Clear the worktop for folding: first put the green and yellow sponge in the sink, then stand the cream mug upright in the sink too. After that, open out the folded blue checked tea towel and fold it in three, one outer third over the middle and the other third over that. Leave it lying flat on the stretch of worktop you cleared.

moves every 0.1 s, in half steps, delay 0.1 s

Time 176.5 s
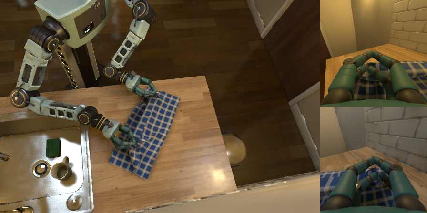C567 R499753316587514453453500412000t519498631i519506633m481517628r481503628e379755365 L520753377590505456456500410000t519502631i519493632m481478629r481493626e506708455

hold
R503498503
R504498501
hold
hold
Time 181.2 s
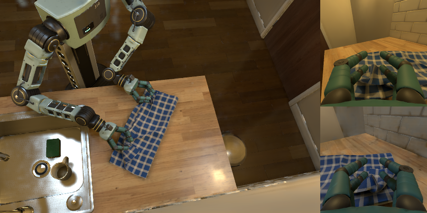C567 R494764317584531455453500412025t519479631i519521631m481521631r481478631e377759369 L518765379589510456456500410026t519521631i519479631m481479631r481522631e504714454

R491476504506500510500t500494500i500507500m500506500r500494500 L490476506505500512500t500506500i500494500m500494500r500505500
R484460504508500516500t500493500m500507500r500493500 L487460509511500523500t500507500i500493500m500493500r500507500
R482454506513500524500i500506500 L485452511515502531500r500506500
R486456505516500529500m500503500 L489454510518502535500
R491464502517500533500 L494460507519504538500
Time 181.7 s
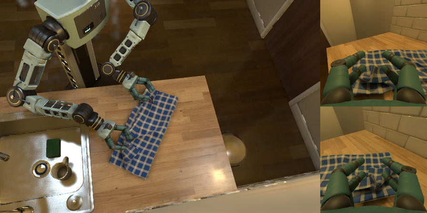C567 R492759318580541457453500412038t519473631i519527631m481528631r481473631e376753365 L516759380587525457456500410038t519528631i519473632m481473631r481527631e507709456

R494470500518500535500 L497466505521506540500m500499500
R494472499518500535500 L499470506521506540500
R494472499518500533500 L499472506521506540500
R494472499517500533500 L499474506519506538500
R496476499514500526500 L499476504515506531500
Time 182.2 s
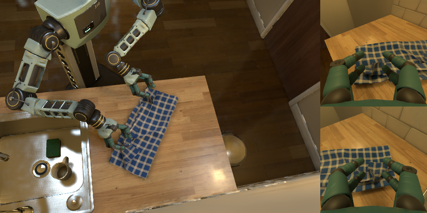C567 R490754317567564464453500412039t519472631i519528631m481528631r481472631e382743356 L515753380574555460452501412040t519528631i519472632m481472631r481528631e515703463

R498482501511500521500 L499482504511504523500
R498490501507500512500 L499488504507502514500
R497494503
hold
hold
